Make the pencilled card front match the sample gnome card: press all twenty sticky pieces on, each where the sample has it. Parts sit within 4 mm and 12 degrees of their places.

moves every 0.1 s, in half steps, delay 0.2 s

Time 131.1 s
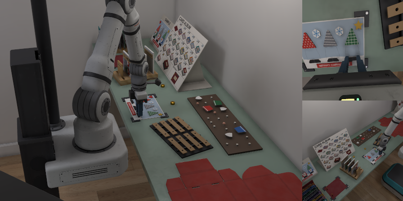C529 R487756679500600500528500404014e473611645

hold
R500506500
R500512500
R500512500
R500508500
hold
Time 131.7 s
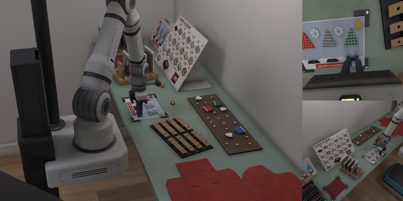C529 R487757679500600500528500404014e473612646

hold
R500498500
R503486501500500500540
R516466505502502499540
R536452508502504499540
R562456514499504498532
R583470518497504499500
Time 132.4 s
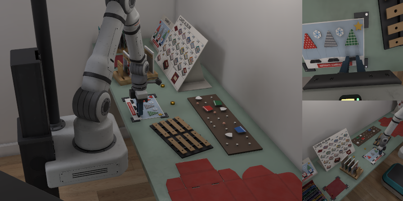C529 R489752679500600500527500404028e473609641

R600484525500506500500
R610494526500508500500
R613500527500508500500
R613500527500508500500
R613500527499508498500
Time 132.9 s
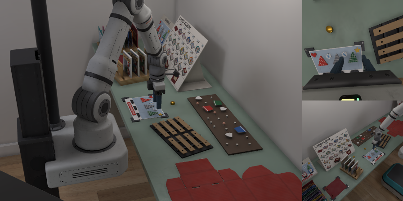C529 R514747685500600500522500402056e485613641

R613500527501508497500
R611500528501508497500
R611498528502508499500
R613498527500508500500
R612500525500508500500
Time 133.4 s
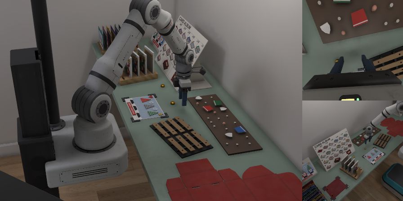C529 R543747693500600500514500401056e500624643

R607500526499506498500
R600500525501506497500
R584502520501506497500
R563504516502504499500
R540506510
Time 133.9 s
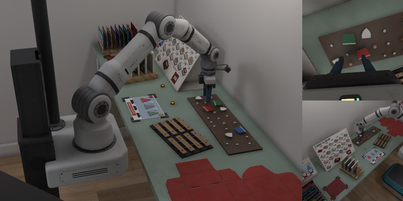C529 R571747700500600500508500400056e513641646

R521508505500502500500
R508506502
R501504502
hold
R498502501
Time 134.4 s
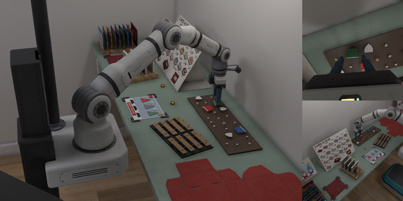C529 R579749701499600500506500400056e517647647

hold
hold
hold
R500510500
R498520501500498500500
R498526501
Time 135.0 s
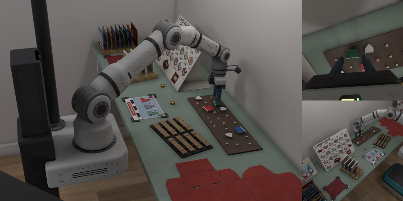C529 R579749702500600500506500400056e517647647

R498524501
R500518500
R500508500
R500502500
R499500498500500500487
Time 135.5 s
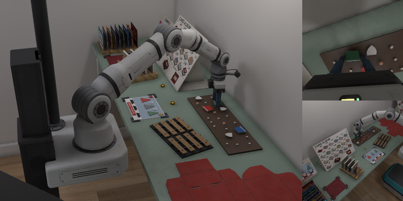C529 R579755702500600500507500400056e518650648

hold
hold
hold
hold
hold
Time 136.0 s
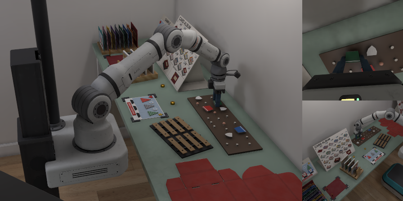C529 R578755702500600500507500400045e518650648

R500486500
R496472502
R480472502
R456482503500498500500
R429490507500496500500
R406492511500494500500
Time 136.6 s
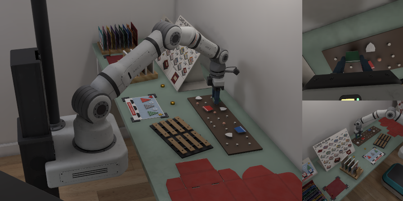C529 R574751702500600500508500400045e515645648

R390496512500492500500
R386498512500492500500
R386500512500492500500
R386500512500494500500
R386500512500494500500
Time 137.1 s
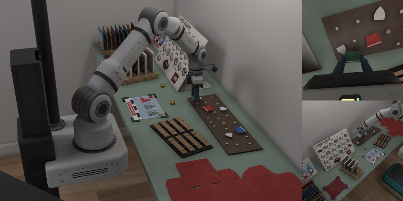C529 R547750705500600500514500401045e500631650

R386498512501492502500
R386498512499492503500
R386500512498492501500
R386500512500492500500
R388500511501494502500
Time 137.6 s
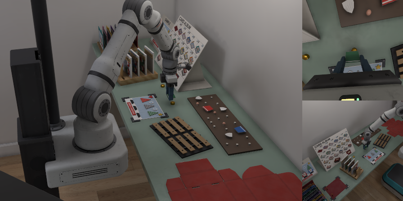C529 R520749708500600500520500402045e488624652

R388500511501494502500
R392502511501494502500
R407506510500494500500
R429510507498496501500
R455516504499496503500
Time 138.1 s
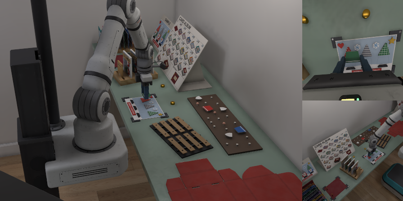C529 R489750711501600500526500403045e470619655

R477520504
R491516500
R498510501
R500504500
hold
